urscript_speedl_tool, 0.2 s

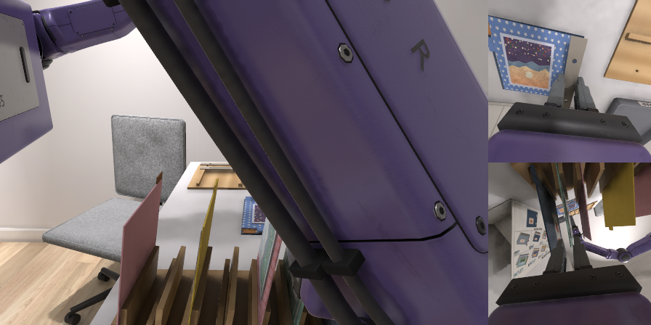R 84 174 279, -4 33 94, -98 -18 2, 18. L 77 289 762, 0 100 0, 4 0 100, 23. Base. Camera 348, 0 30 95, 100 0 0

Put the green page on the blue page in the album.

speedl(in_tool([0.000, -0.002, 0.011, 0.00, 0.00, 0.00]), a=5) # right
rq_move(205) # right
speedl(in_tool([0.000, 0.000, 0.003, 0.00, 0.00, 0.00]), a=5) # left
rq_move(255) # left
set_base([0.000, 0.000, 0.00])
